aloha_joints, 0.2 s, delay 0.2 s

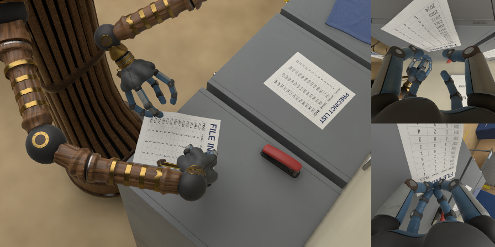R joints 33 80 -84 64 117 -88 -43, 776 -119 59, -29 56 -78, 37 82 45, 4, tips 0 -12 177, 12 0 176, 0 12 176, -12 0 176. L joints 8 105 -106 132 -128 98 -97, 570 -87 127, 75 1 -66, -48 70 -53, 72, tips 0 46 179, 46 0 179, 0 -46 179, -45 0 179. Torso joints 703. Camera 1063 -602 1362, -28 37 -89, 76 65 4
[0.133, 1.832, -1.843, 2.296, -2.243, 1.710, -1.698, 0.37, 0.000, 0.046, 0.179, 0.046, 0.000, 0.179, 0.000, -0.046, 0.179, -0.045, 0.000, 0.179, 0.581, 1.394, -1.467, 1.122, 2.037, -1.544, -0.744, 0.02, 0.000, -0.012, 0.177, 0.012, 0.000, 0.176, 0.000, 0.012, 0.176, -0.012, 0.000, 0.176, 0.703]

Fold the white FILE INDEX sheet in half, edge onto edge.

[-0.182, 1.788, -2.024, 2.199, -2.289, 1.826, -1.462, 0.37, 0.000, 0.046, 0.179, 0.046, 0.000, 0.179, 0.000, -0.045, 0.179, -0.045, 0.000, 0.179, 0.469, 1.347, -1.417, 0.814, 2.134, -1.633, -0.909, 0.03, 0.000, -0.013, 0.177, 0.014, 0.000, 0.176, 0.000, 0.012, 0.176, -0.012, 0.000, 0.176, 0.704]
